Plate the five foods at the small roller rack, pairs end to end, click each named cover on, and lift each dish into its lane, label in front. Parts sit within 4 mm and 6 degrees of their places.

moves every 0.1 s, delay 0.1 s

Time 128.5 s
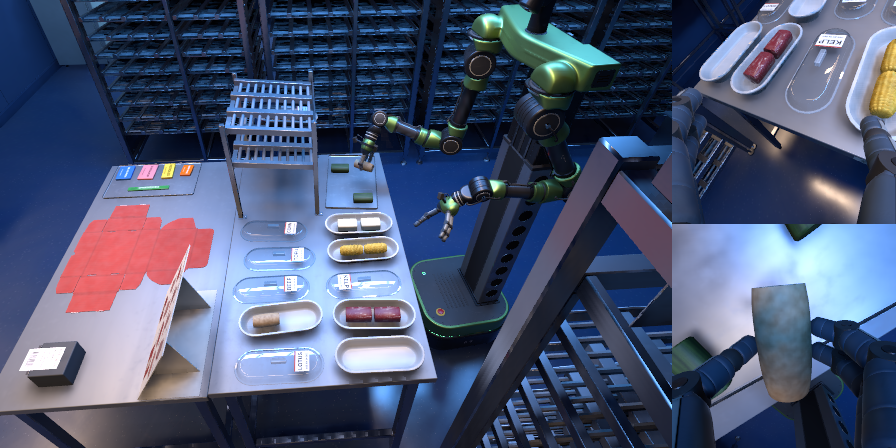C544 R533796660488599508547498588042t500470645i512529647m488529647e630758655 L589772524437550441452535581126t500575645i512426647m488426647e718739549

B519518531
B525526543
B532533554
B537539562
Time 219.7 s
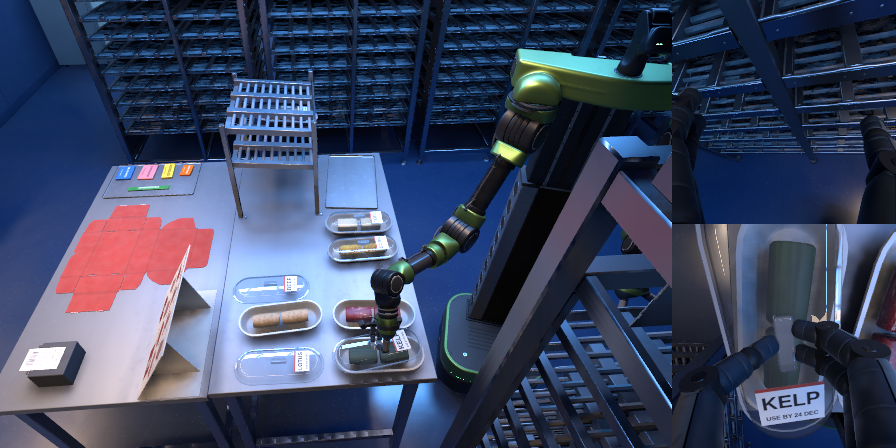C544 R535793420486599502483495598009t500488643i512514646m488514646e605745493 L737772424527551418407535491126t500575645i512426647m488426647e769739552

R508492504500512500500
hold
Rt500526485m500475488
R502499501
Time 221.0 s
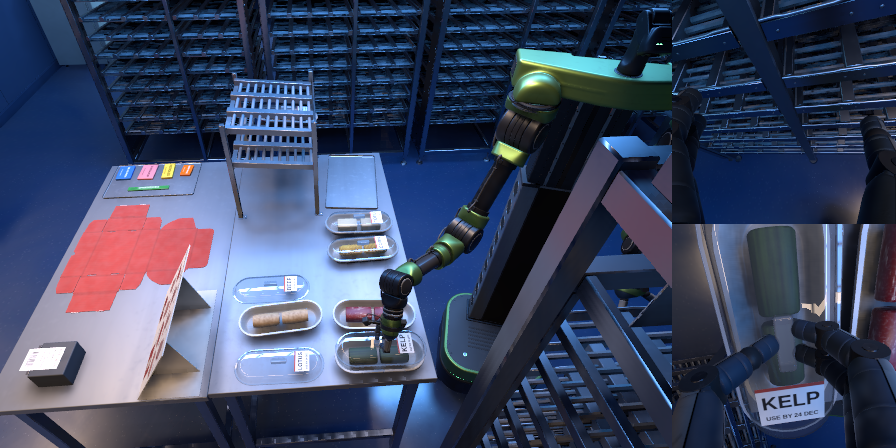C544 R537797421486599507496492600009t500488644i512514646m488514646e607746493 L737772424527551418407535491126t500575645i512426647m488426647e769739552

R501511501500500500500
hold
hold
hold
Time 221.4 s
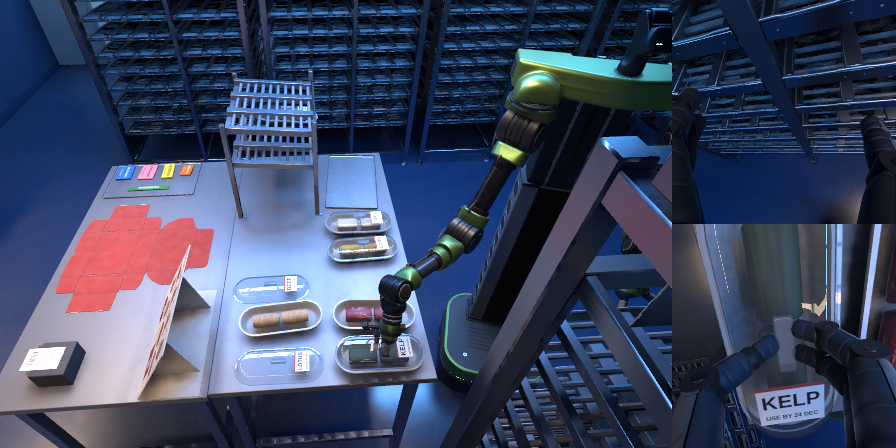C544 R537801421486599507496492600009t500488644i512514646m488514646e607746493 L737772424527551418407535491126t500575645i512426647m488426647e769739552

hold
R501502500
R501505500
R501508500t500525486i500475487m500475487
R501509501
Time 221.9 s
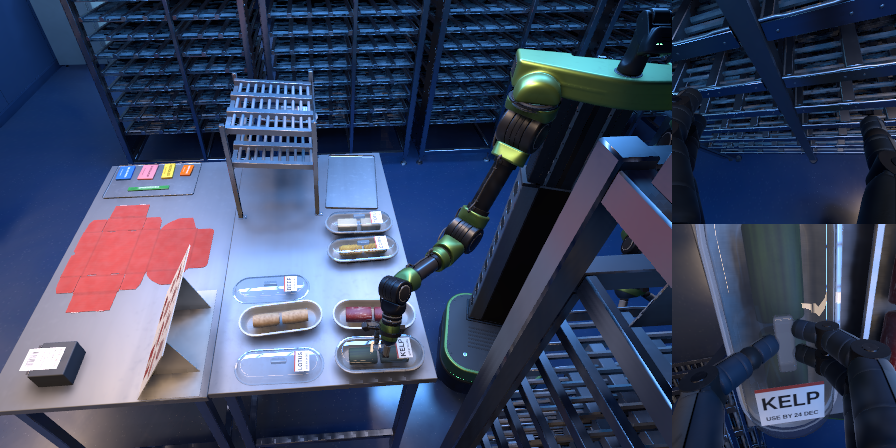C544 R537803421486599507496492600009t500488644i512514646m488514646e607746493 L737772424527551418407535491126t500575645i512426647m488426647e769739552

R501510501
R501513501
R501516501
R501518501t500527484i500477489m500476489
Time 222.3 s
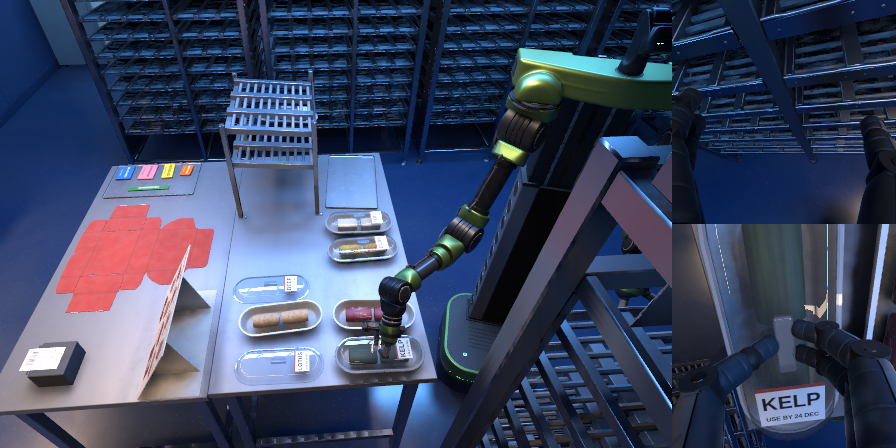C544 R537803421486599507496493600009t500488643i512514645m488514645e607746493 L738772424527550418407534491126t500575645i512426647m488426647e769739552

hold
hold
R501512502
R501508502
R501503502
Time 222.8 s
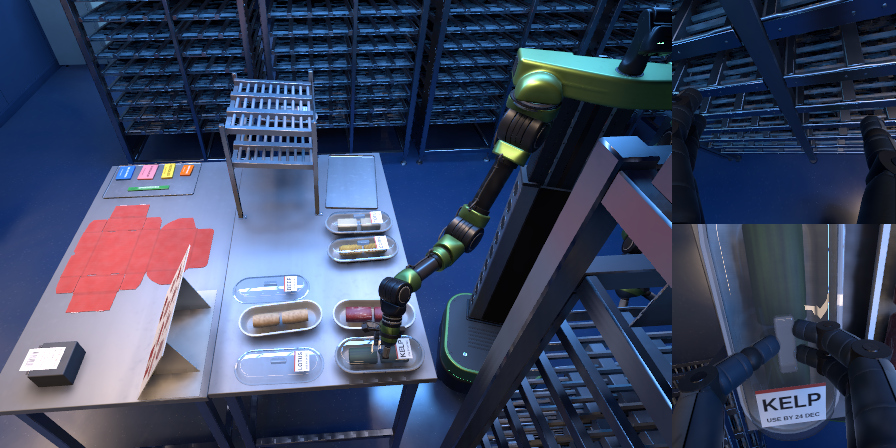C544 R537803421486599507496492600009t500488643i512515645m488515645e607746493 L738772424527550418407534491126t500575645i512426647m488426647e769739552

R501500502
R501497502
R501495502
hold
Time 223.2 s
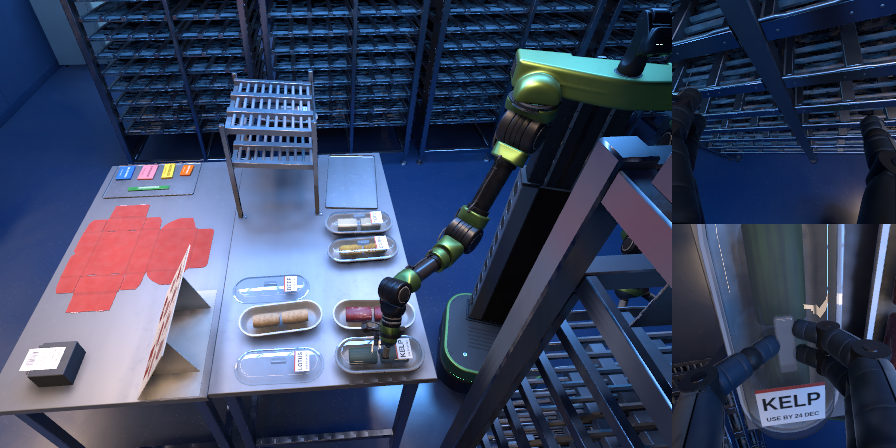C544 R537803421486599508495492600009t500488643i512515645m488515645e607746493 L737772423527551418407535491126t500575645i512426647m488426647e769739552

hold
hold
hold
hold
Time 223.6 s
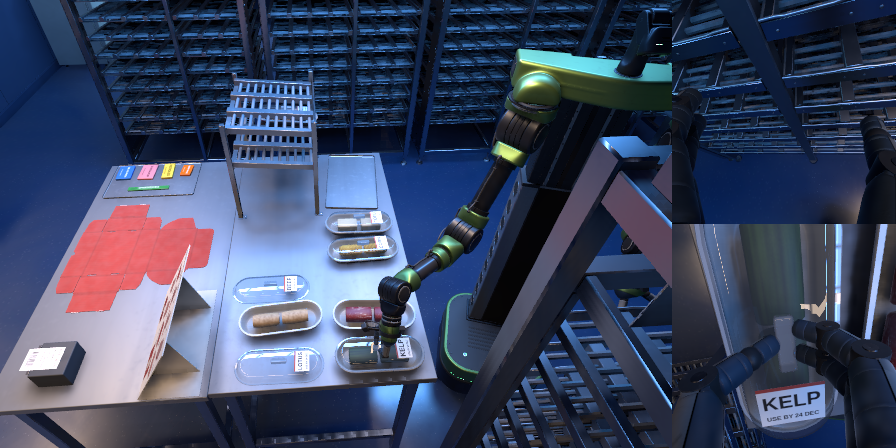C544 R537803421486599507496492600009t500488643i512515646m488515646e607746493 L737772424527551418407535491126t500575645i512426647m488426647e769739552

hold
R501498500500501500500
hold
R502499501
R502500501t500521489i500482492m500481492
R502499501t500507497i500494498m500493498
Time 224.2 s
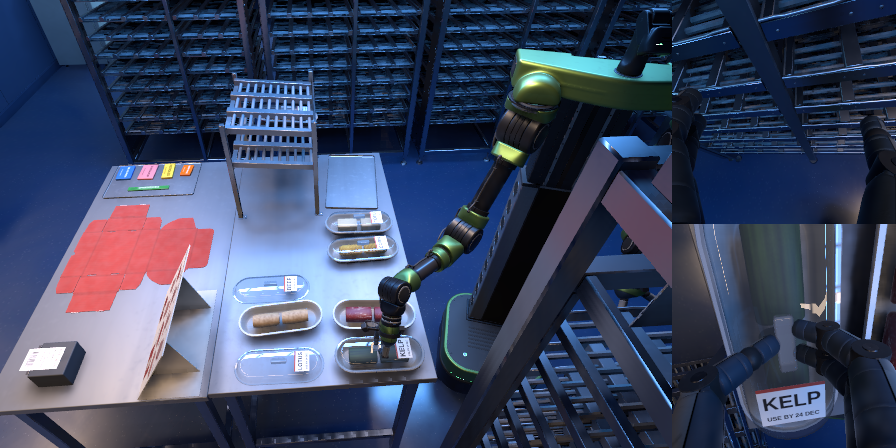C544 R537803421487599508496492600010t500488643i512515646m488515646e607746493 L737772424527551418407535491126t500575645i512426647m488426647e769739552

R501497501t500499500i500501500m500501500
R501496501t500498500i500502500m500502500
R501495500500500499500t500498500i500503500m500503500
R501494500t500498500i500503500m500503500
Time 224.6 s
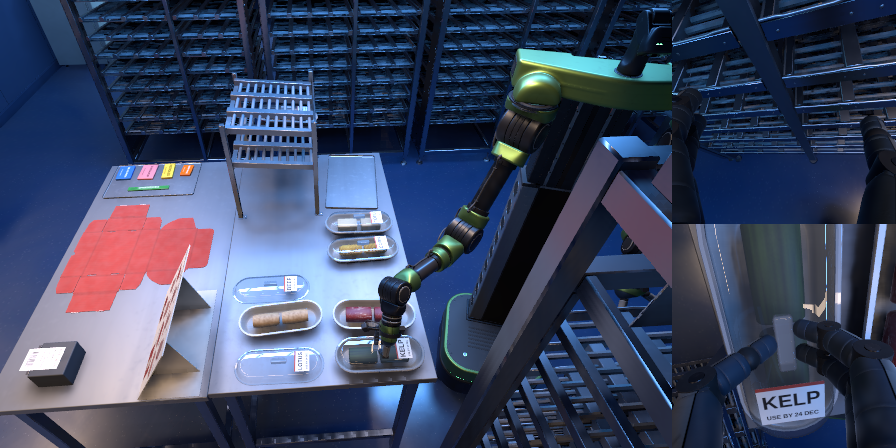C544 R537803421487599508496492600015t500485644i512517646m488517646e607746493 L737772424527551418407535491126t500575645i512426647m488426647e769739552

R501493501
R501487501t500498500
R502481499t500494501i500504500m500504500
R504482486499497500500t500492501i500505500m500505500
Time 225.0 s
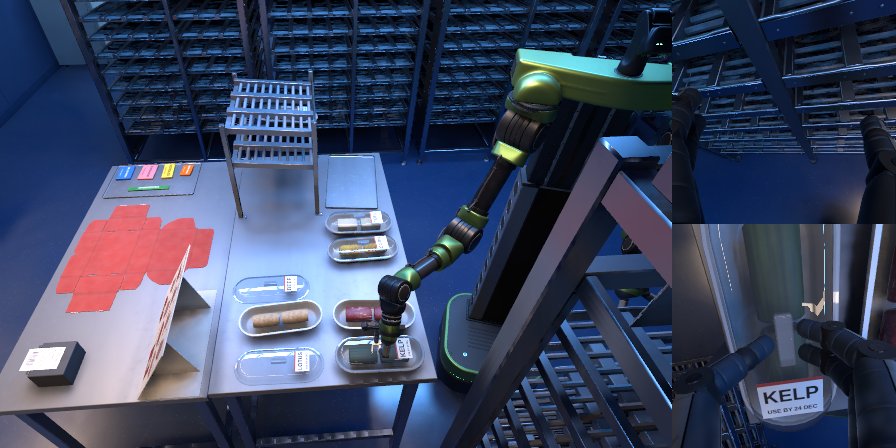C544 R537799421487599508496492600020t500482644i512520646m488520646e607746493 L737772424527551418407535491126t500575645i512426647m488426647e769739552

R508488471499495500500t500492501i500505500m500505500
R511500457498492500500t500495501
R512510450498491500500i500502501
R512513456498492500500
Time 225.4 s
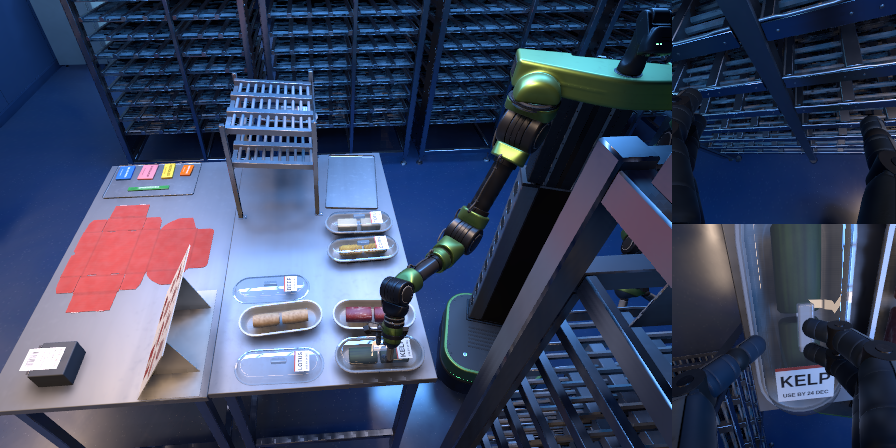C544 R539797411487599506490493599032t500475645i512524646m488524646e604742486 L737772424527551418407535491126t500575645i512426647m488426647e769739552

R509511466498494500500t500499500
R507506481
R503502491
hold
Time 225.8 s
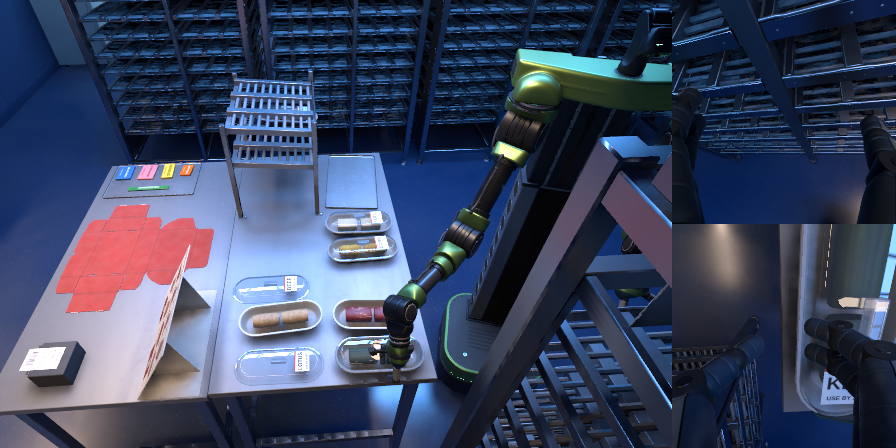C544 R541801400487599503484494599034t500474645i512525647m488525646e603738481 L737772424527551418407535491126t500575645i512426647m488426647e769739552

R501499500
hold
hold
B501498499
B504490498
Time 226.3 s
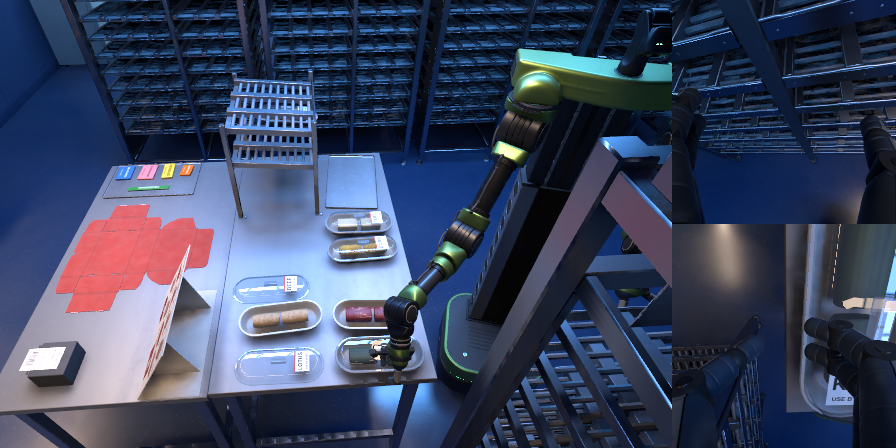C544 R541801400487599503484495599034t500474645i512525647m488525646e602738481 L737772424527551418407535491126t500575645i512426647m488426647e769739552

B508479495
B513468493
B516459490
B519451489
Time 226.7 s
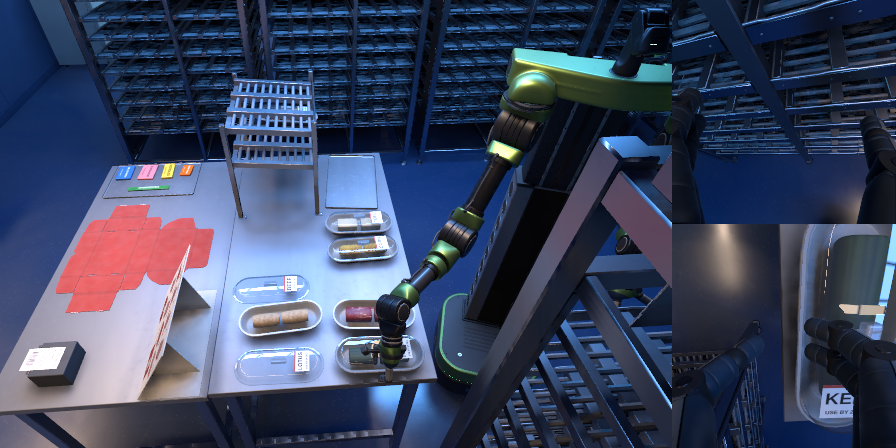C544 R529800401486599503486495599034t500474645i512525647m488525646e588738481 L726772422525551418406534492126t500575645i512426647m488426647e756739549

B522445487
B523441486
B523439486
B524439486
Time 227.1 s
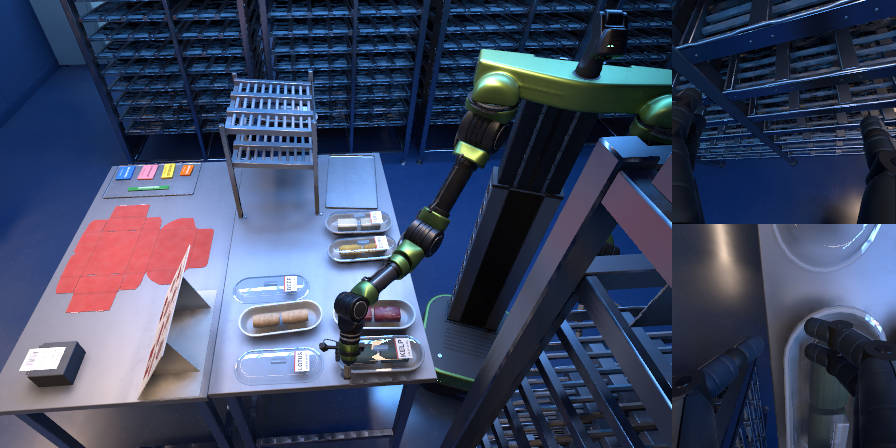C544 R497801405487599504490495599034t500474645i512525647m488525646e560738483 L694772417522551417406535496126t500575645i512426647m488426647e730739544

B523441486
B521445487
B519451489
B516459490
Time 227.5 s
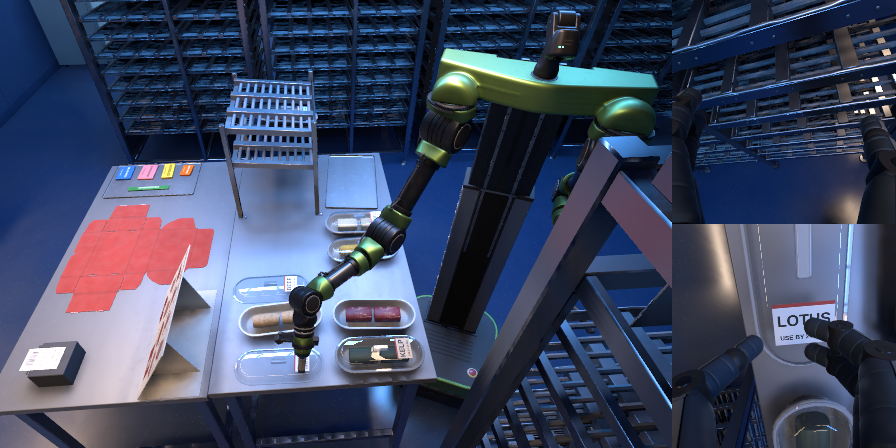C544 R466801411488599504493495600034t500474645i512525647m488525646e532738485 L663772415519551416406535500126t500575645i512426647m488426647e705739540

B513468492
B509479495
B504490498
hold
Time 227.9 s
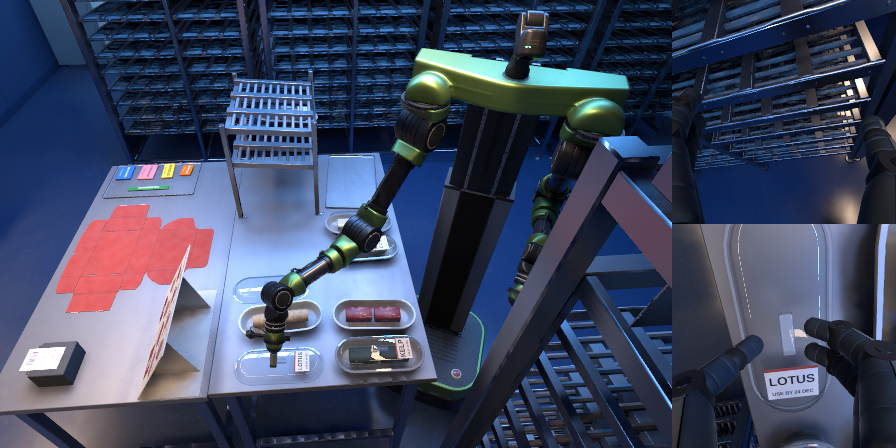C544 R450802414488599504495495600034t500474645i512525647m488525646e521738487 L647772414517550415406535501126t500575645i512426647m488426647e694739539

hold
hold
hold
hold
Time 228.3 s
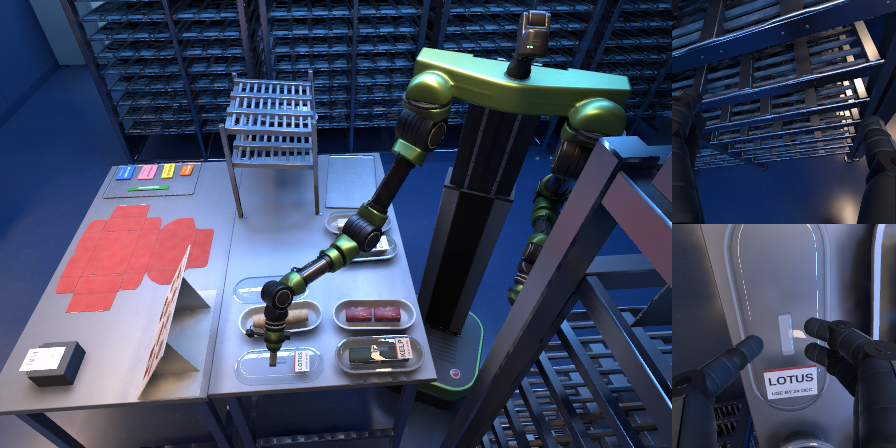C544 R451801414487599504495495600034t500474645i512525647m488525646e521738487 L649772414517551415406534502126t500575645i512426647m488426647e694739538

hold
hold
hold
hold
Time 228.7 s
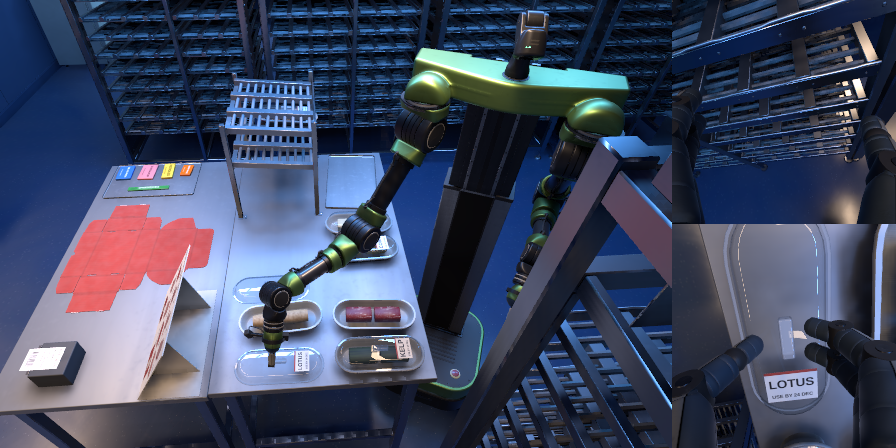C544 R450801414487599504496495600034t500474645i512525647m488525646e521738487 L647772414517551415406535502126t500575645i512426647m488426647e694739538

hold
hold
hold
R505504502
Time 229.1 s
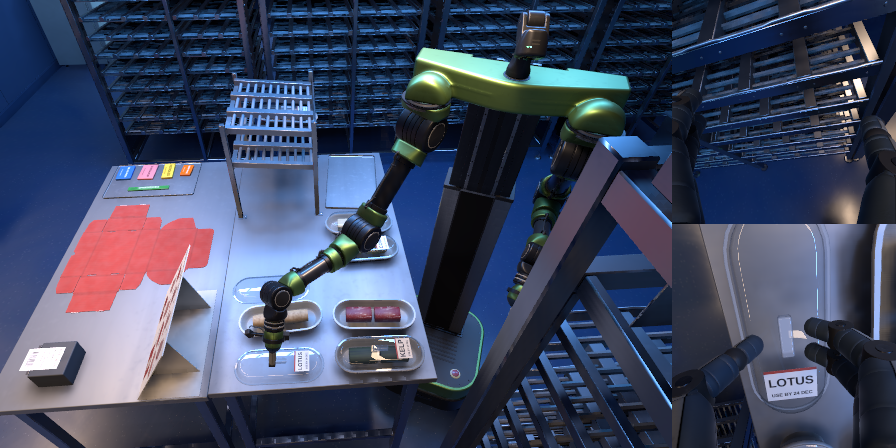C544 R451801414487599504496495600034t500474645i512525647m488525646e521738487 L648772414517551415406535502126t500575645i512426647m488426647e694739538

R509510503
R511520504
R510526504
R507526503
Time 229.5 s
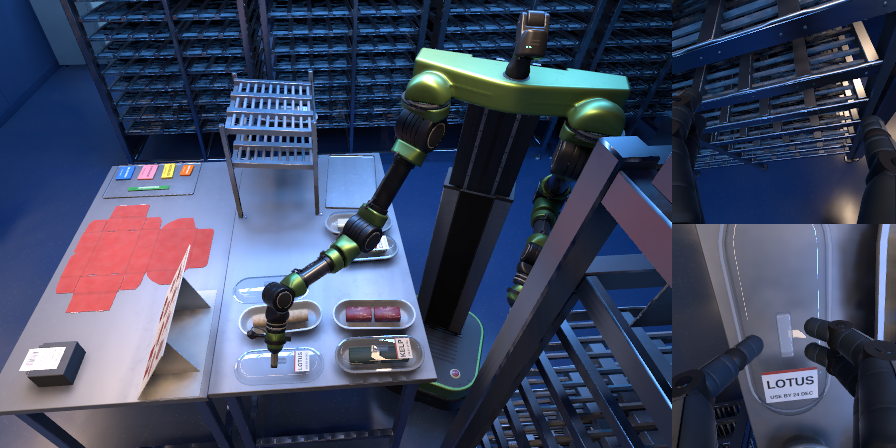C544 R453806414487599505495495600034t500474645i512525647m488525646e523739488 L648772414517551415406535502126t500575645i512426647m488426647e694739538

R504522501
R502513501499499501500
hold
R501501501
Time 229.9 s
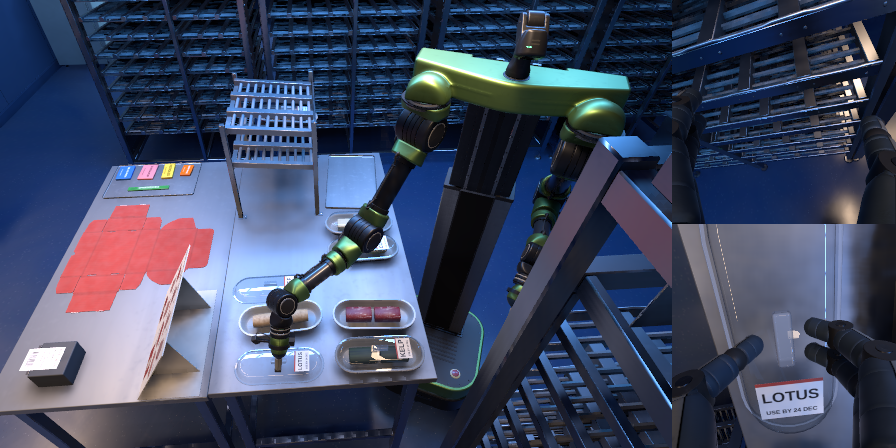C544 R454812415487599504495495600034t500474645i512525647m488525646e523740488 L648772414517551415406535502126t500575645i512426647m488426647e694739538

R501500501500500500500t500503500i500495499m500497500
Rt500511500i500487499m500489500
Ri500487500
Rt500511500i500490500m500489500
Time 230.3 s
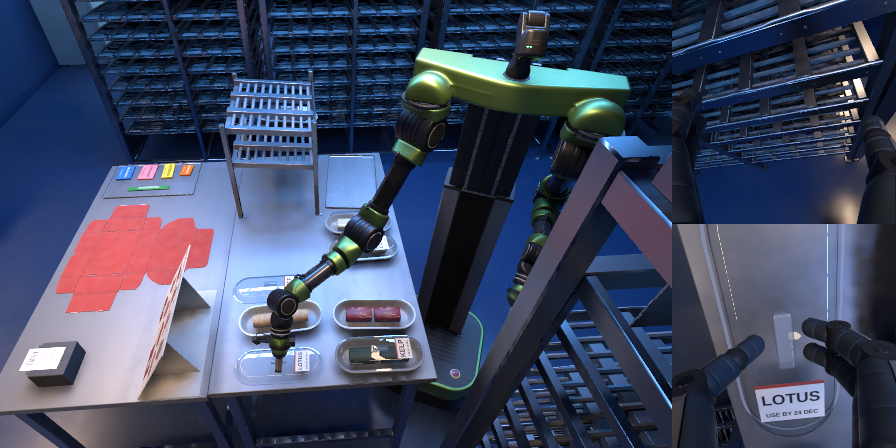C544 R454812415487599504495495600018t500481645i512516647m488517646e523740488 L648772414517551415406535502126t500575645i512426647m488426647e694739538

Rt500507497i500495498m500495498
Rt500517491i500487493m500488494
Rt500526484i500479488m500480489
Ri500480490
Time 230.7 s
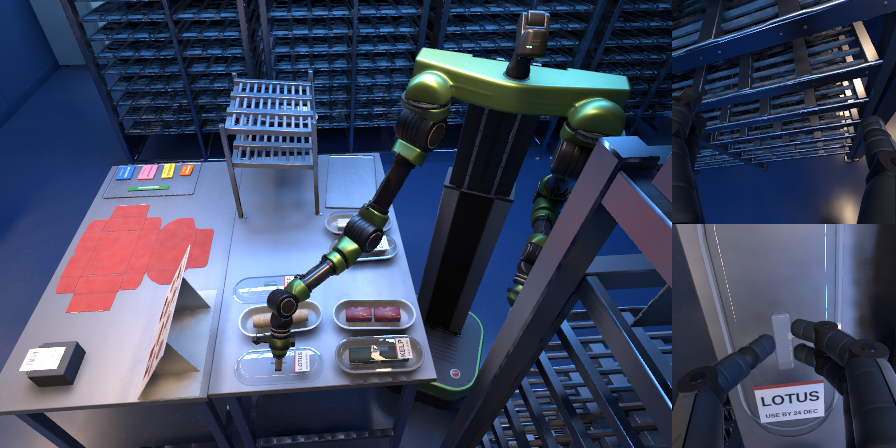C544 R454813415487599504495495600011t500486644i512513646m488514645e523740488 L648772414517551415406535502126t500575645i512426647m488426647e694739538

Ri500479490m500480491
Rt500525486i500477489m500478490
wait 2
R500491501
R500481501
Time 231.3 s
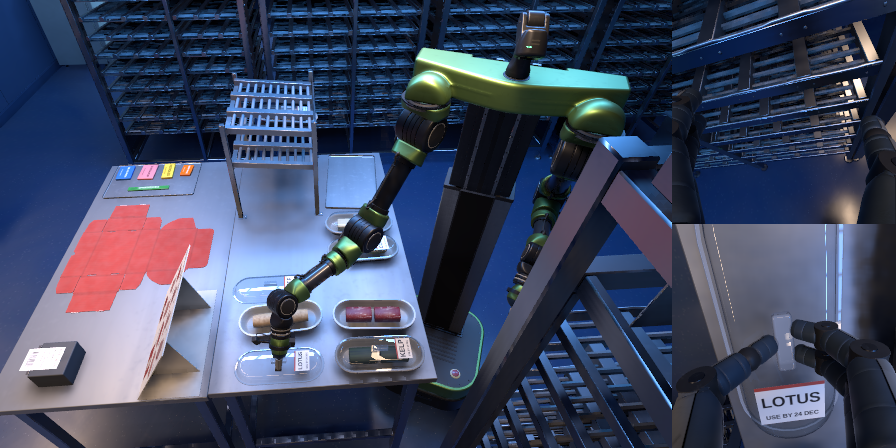C544 R454812415487599504495495600010t500487643i512513645m488514645e523740488 L648772414517551415406535502126t500575645i512426647m488426647e694739538

R500466502
R501454505
R500448515
R500449528500499500500
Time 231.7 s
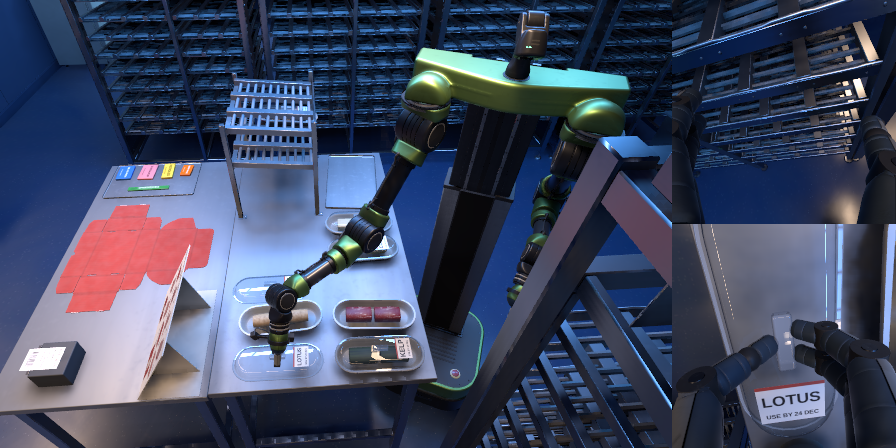C544 R454802415487599504495496600010t500487643i512513645m488514645e524741490 L648772414517551415406535502126t500575645i512426647m488426647e694739538

R499462543500497500500
R498477555501496500500
R497490563501496500500
R497497566501496500500
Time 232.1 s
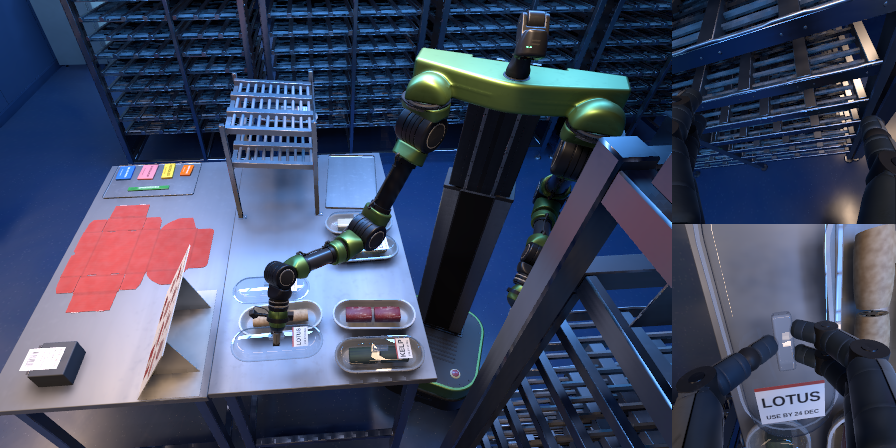C544 R453790431486599503491496600010t500487643i512513645m488514645e528747498 L648772414517551415406535502126t500575645i512426647m488426647e694739538

R498501564500496500500
R499502559500496499500
R499502548
R499502536501498500500
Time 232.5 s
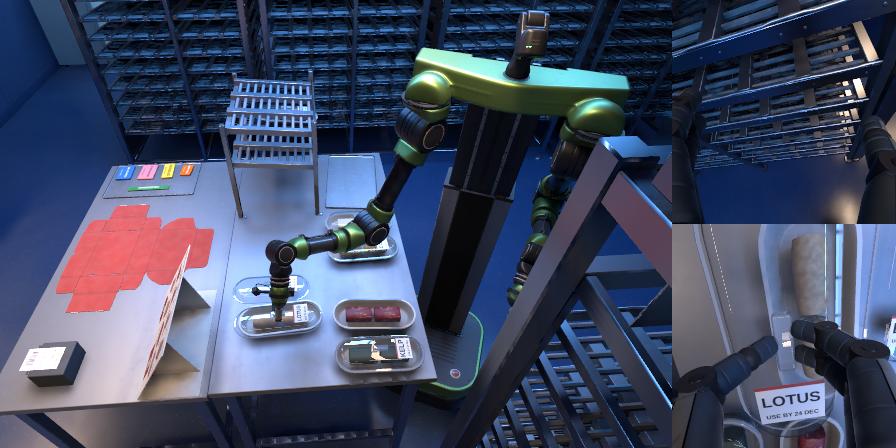C544 R452790449486599502487496599010t500487643i512513645m488514645e532751508 L648772414517551415406535502126t500575645i512426647m488426647e694739538

R500501521
R500500510501499500500
R501499504
hold
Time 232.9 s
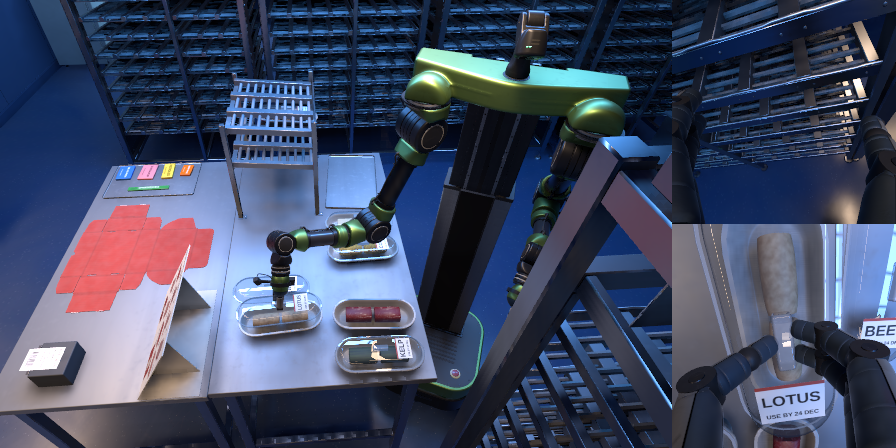C544 R452791456486599503486495599010t500487643i512513645m488514645e533752510 L648772414517551415406535502126t500575645i512426647m488426647e694739538

hold
hold
hold
R501504500
R501511500501501500500
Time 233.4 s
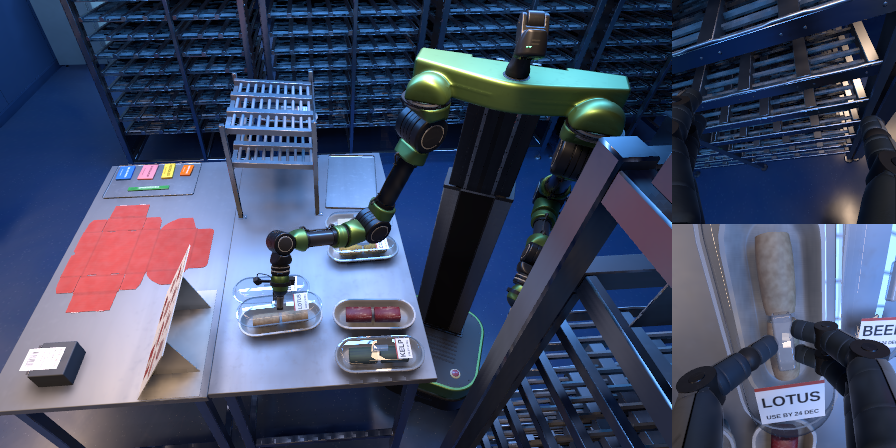C544 R452792456487599503486495599010t500487643i512513645m488514645e532752510 L648772414517551415406535502126t500575645i512426647m488426647e694739538

R501519500502501500500
R501523500
R501523500
R501518500
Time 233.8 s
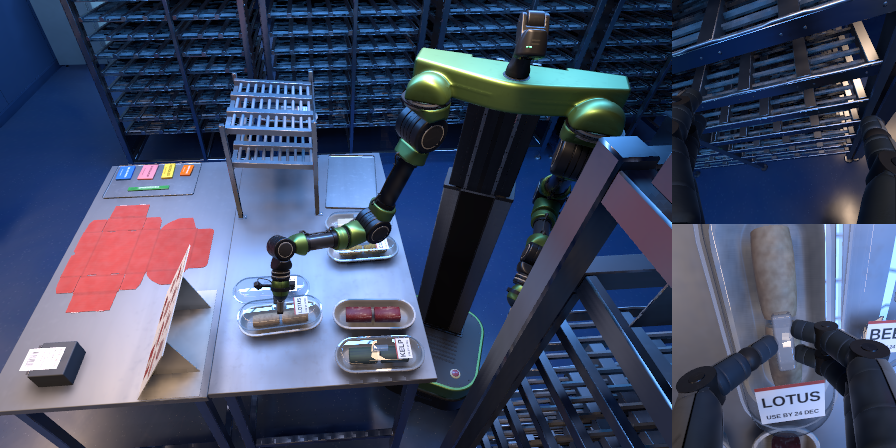C544 R452798456487599505487493599010t500487643i512513645m488514645e533752510 L648772414517551415406535502126t500575645i512426647m488426647e694739538

R501511500
hold
hold
Rt500525487m500477489
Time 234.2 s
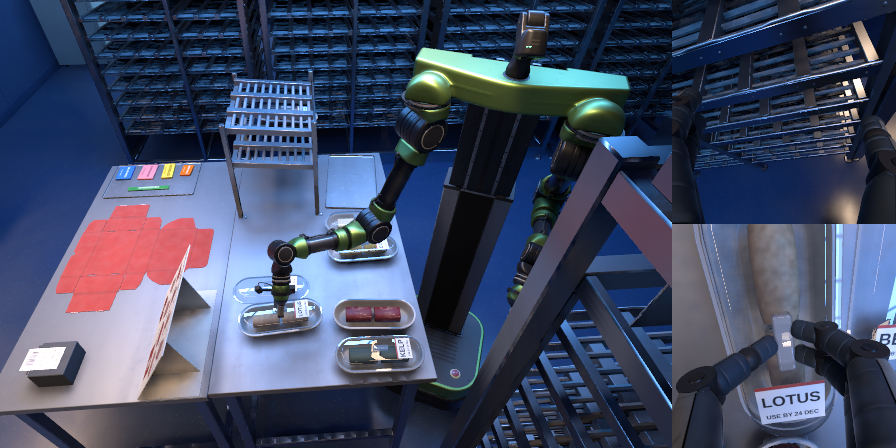C544 R452801456487599505487493599010t500487643i512513645m488514645e533752510 L648772414517551415406535502126t500575645i512426647m488426647e694739538

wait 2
R502503501501501501500
R502506501
R502509501
R501509501
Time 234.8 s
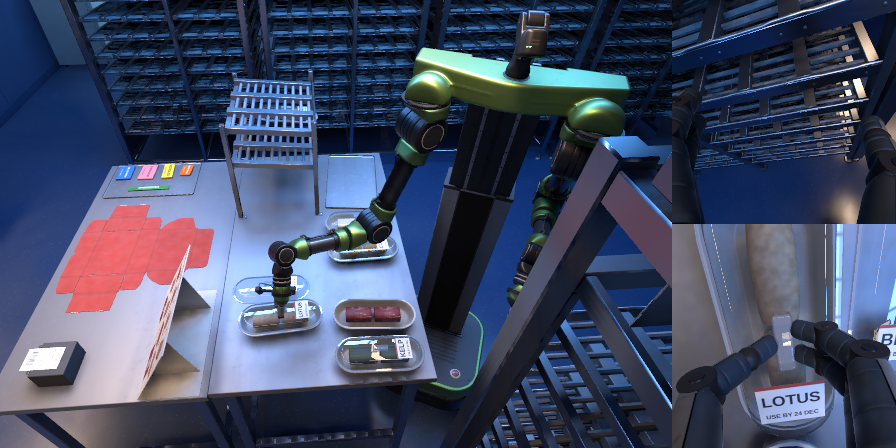C544 R452803456486599506487492599010t500487643i512513645m488514645e534752510 L648772414517551415406535502126t500575645i512426647m488426647e694739538

R501510501
R501513501
R501516501
R501518501t500526485m500478490
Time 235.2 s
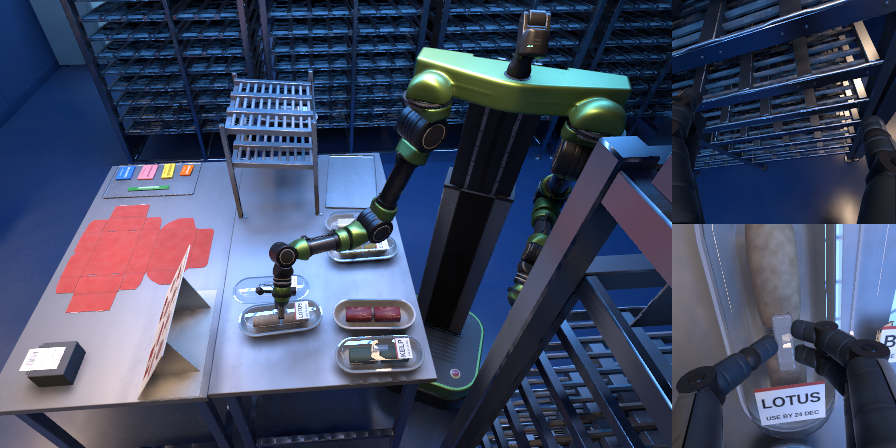C544 R452803456485599505488493599009t500487643i512513645m488514645e534752510 L648772414517551415406534502126t500575645i512426647m488426647e694739538

hold
hold
R501512502
R501507502
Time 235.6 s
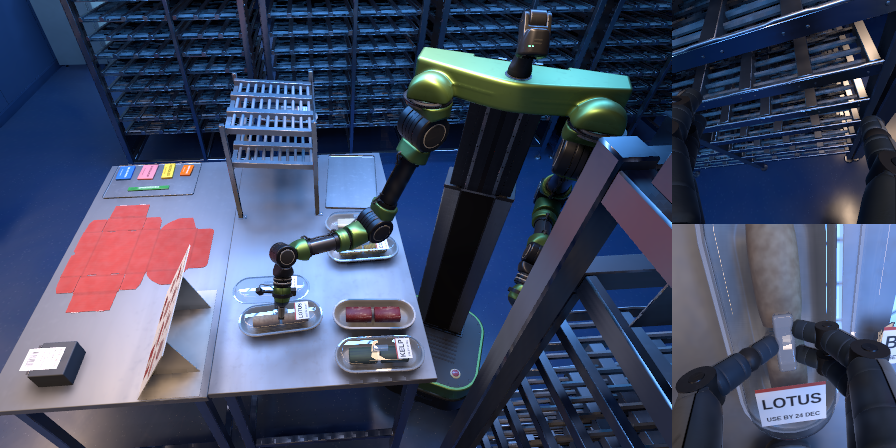C544 R452804456485599506488493599009t500488642i512514645m488514644e533752510 L649772415517551415406534502126t500575645i512426647m488426647e694739538

R501503502
R501500502
R501497502
R501495502
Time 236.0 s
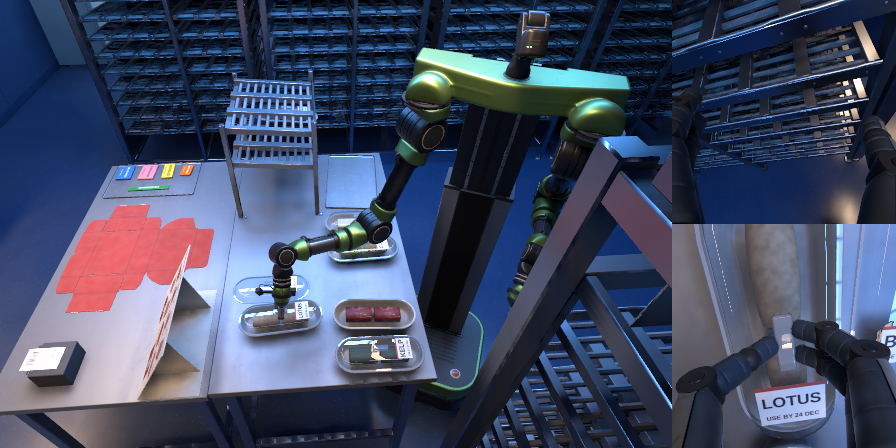C544 R452803456486599506487492599009t500487642i512514645m488514645e534752510 L648772414517551415406535502126t500575645i512426647m488426647e694739538

hold
R501495501
hold
hold
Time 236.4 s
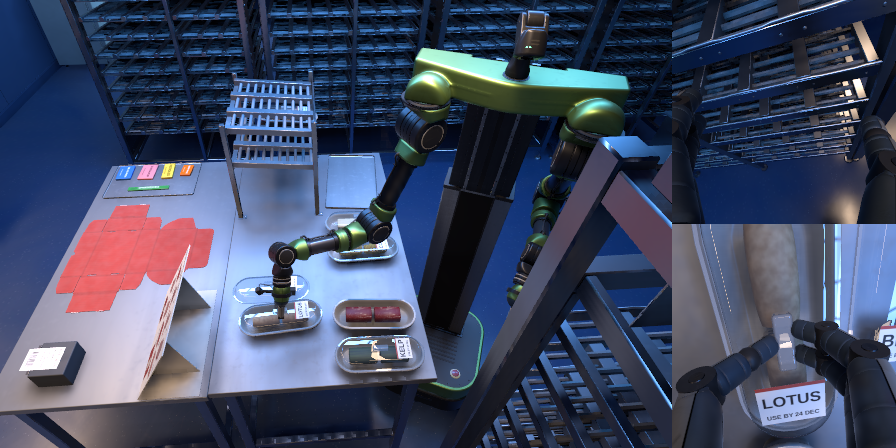C544 R452803456486599506488492599009t500487643i512514645m488514645e534752510 L648772414517551415406535502126t500575645i512426647m488426647e694739538

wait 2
R501498500
R501499500500500499500
hold
R501500500t500520490i500482493m500483493
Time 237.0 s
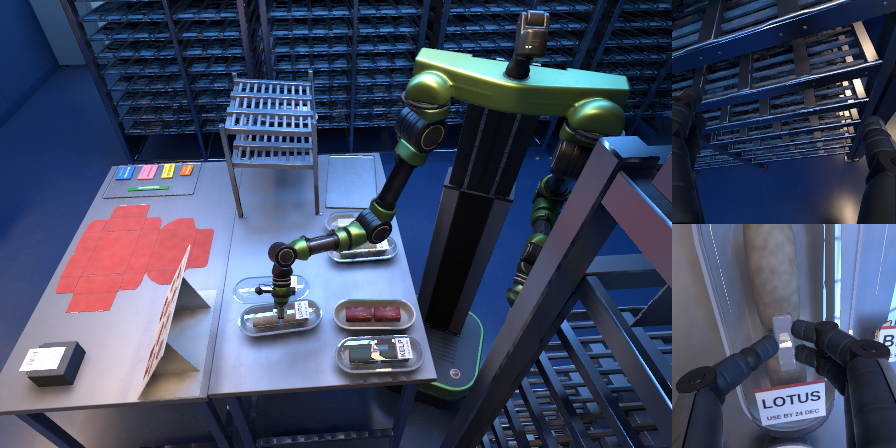C544 R452803456487599506487492599009t500487643i512514645m488514645e533752510 L648772414517551415406535502126t500575645i512426647m488426647e694739538

R501499501t500507497i500494498m500494498
R501497501t500499500i500501500m500501500
R501495501t500498500i500502500m500502500
R501494501t500498500i500503500m500503500
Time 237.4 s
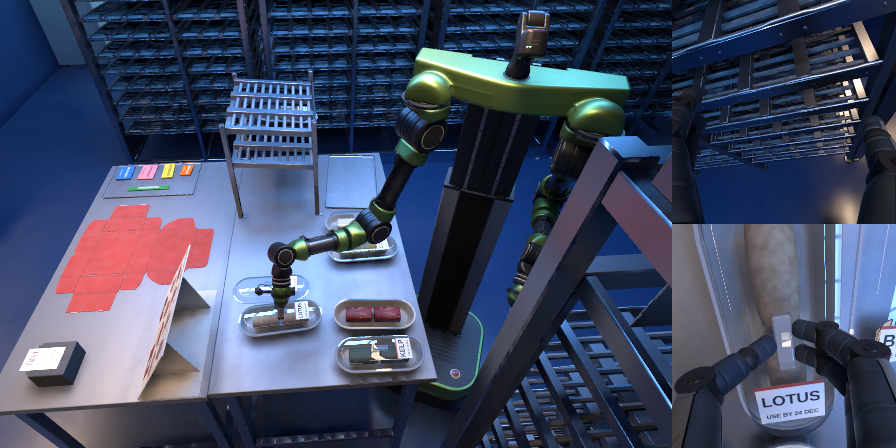C544 R452803456487599506487492599015t500484643i512516646m488516646e533752510 L648772414517551415406535502126t500575645i512426647m488426647e694739538

R501494501
R502494501
R502487501
R501480501499498501500t500497500i500504500m500503500
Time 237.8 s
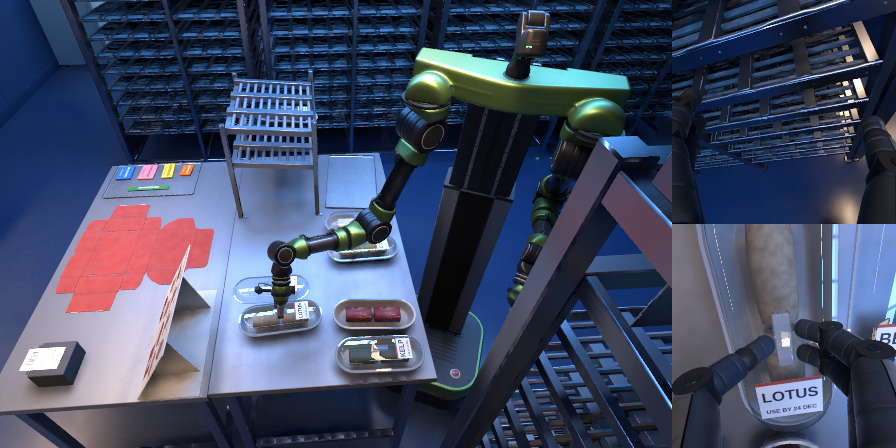C544 R452801456487599506487492599017t500484643i512517646m488518646e533752510 L648772414517551415406535502126t500575645i512426647m488426647e694739538

R499477505499491504500t500494501i500507500m500506500
R498480510498482507500t500492502m500506501
R495488516498472510500m500505501
R493495519498465513500t500496502
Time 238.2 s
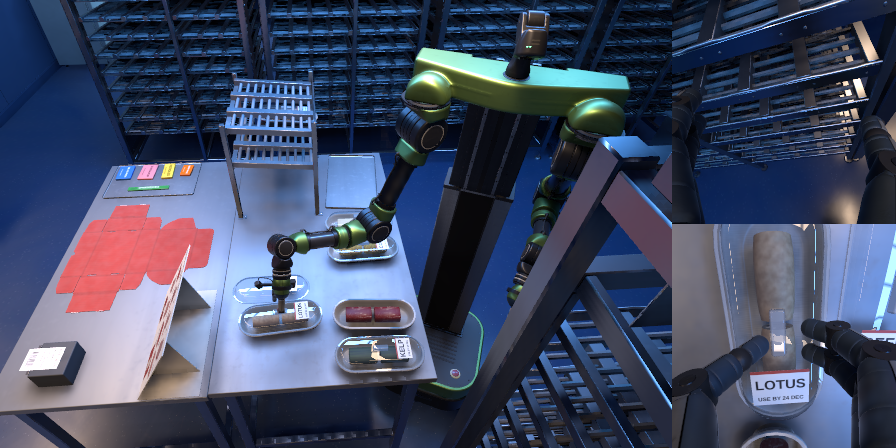C544 R451794458480598502472493596030t500477645i512523646m488523646e534752511 L648772414517551415406535502126t500575645i512426647m488426647e694739538

R491500520501461514500i500501501
R490502519503460516500t500498500
R489503517505460516500
R489503517508460516500
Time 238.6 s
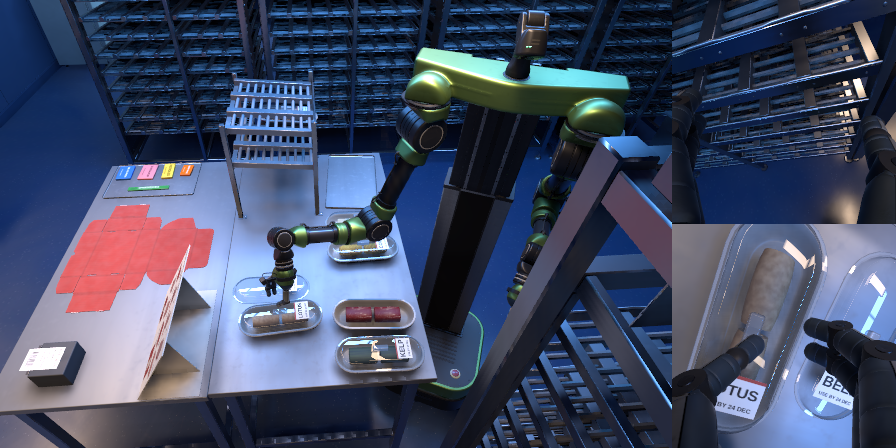C544 R446795465463593490432480571033t500474645i512525647m488524646e534753514 L648772414517551415406535502126t500575645i512426647m488426647e694739538

R488502516511460515500
R487501515513461515500
R486501515515462515500
R487501514517462514500
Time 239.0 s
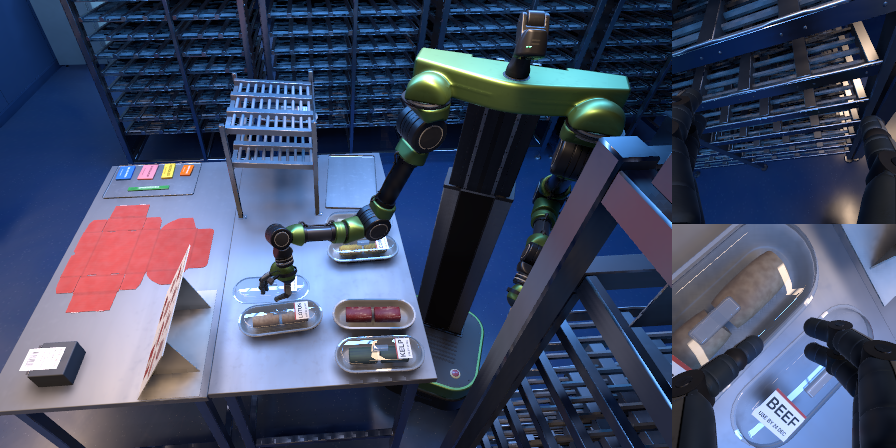C544 R442796469454588485415462537034t500474645i512525647m488524646e533752514 L648772414517551415406535502126t500575645i512426647m488426647e694739538

R487501514519463513500
R488500513521463511500
R488500514523464509500
R489500514524464508500
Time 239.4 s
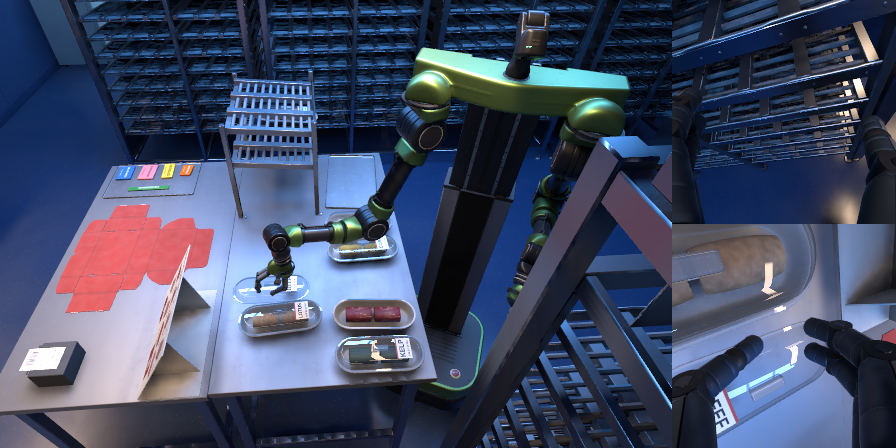C544 R438796474449585484415447490034t500474645i512525647m488524646e531751512 L648772414517551415406535502126t500575645i512426647m488426647e694739538

R490500515524464506500
R492501515525463504500
R495501517525463501500
R497501518524463499500
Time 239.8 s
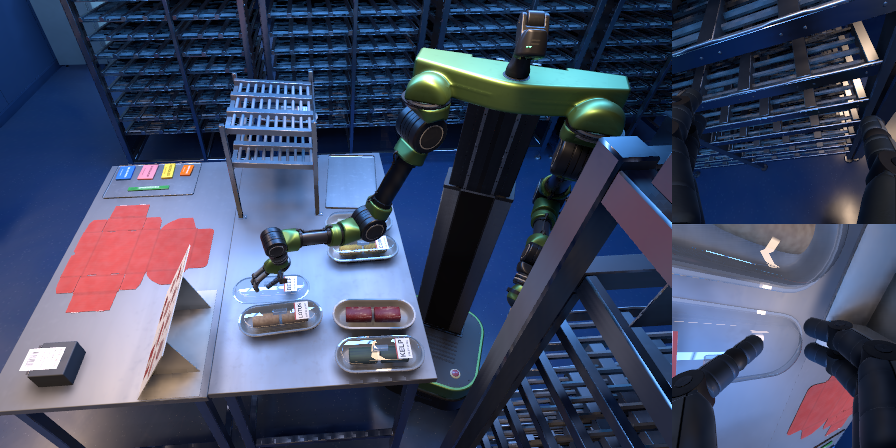C544 R434797479451586486432452444034t500474645i512525647m488524646e529750510 L648772414517551415406535502126t500575645i512426647m488426647e694739538

R499502519523463497500
R502503520522463495500
R506503522521462492500
R509504524519462491500
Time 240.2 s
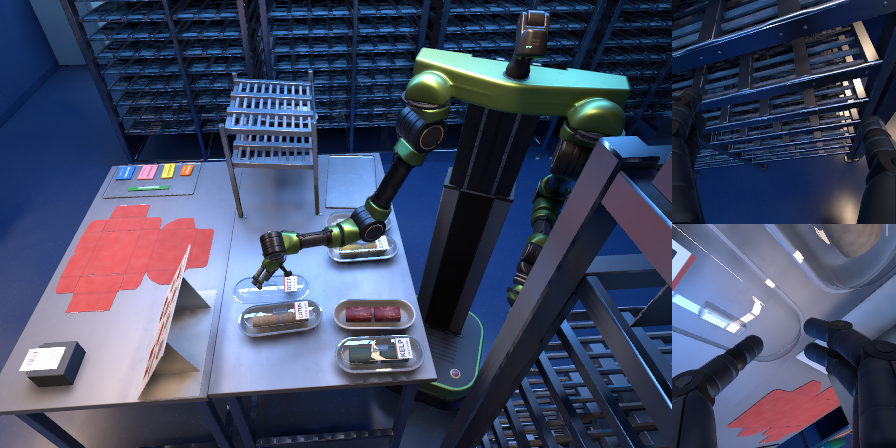C544 R435798485461591490462473412034t500474645i512525647m488524646e528750510 L648772414517551415406535502126t500575645i512426647m488426647e694739538

R512505525517463489500
R514506525514465489500
R514505522510471490500
R512504517507478492500
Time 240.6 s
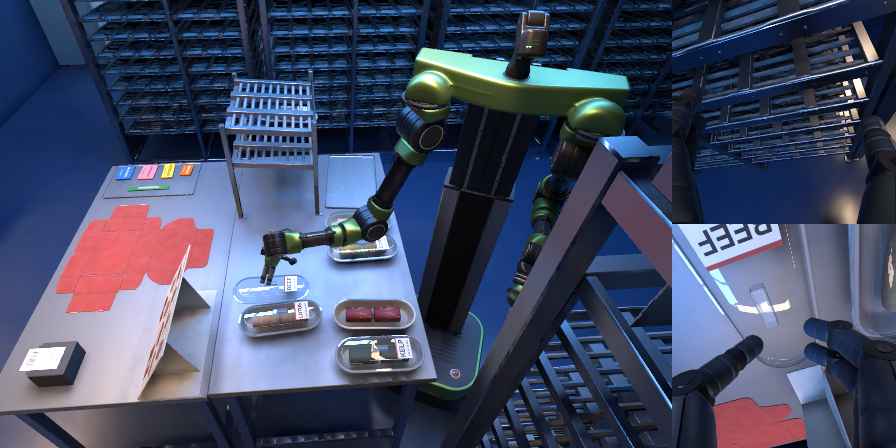C544 R439800493476597492498492400034t500474645i512525647m488524646e531751512 L648772414517551415406535502126t500575645i512426647m488426647e694739538

R508502510
R504501505502494498500
hold
hold
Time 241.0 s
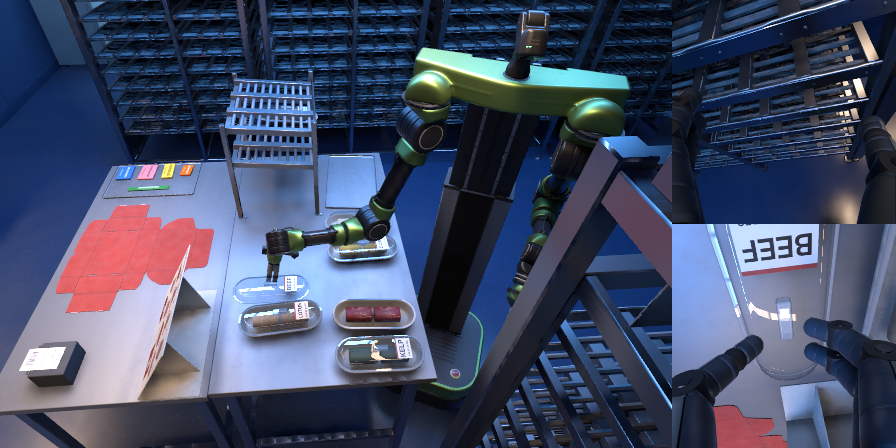C544 R440801495481598493509495401034t500474645i512525647m488524646e533752513 L648772414517551415406535502126t500575645i512426647m488426647e694739538

hold
R498504499
R495511497500499500500
R494520497
R495526497
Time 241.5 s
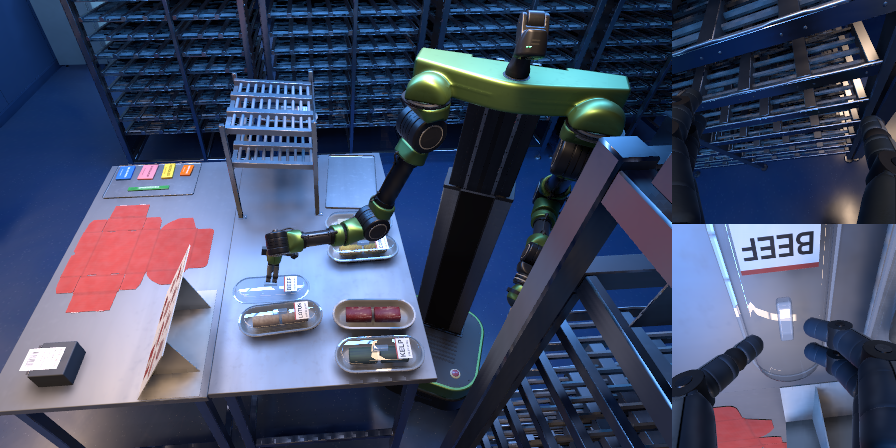C544 R439803495481598493509495401034t500474645i512525647m488524646e531752513 L648772414517551415406535502126t500575645i512426647m488426647e694739538

R498525499
R499520499500500501500
R500513500
R501506500
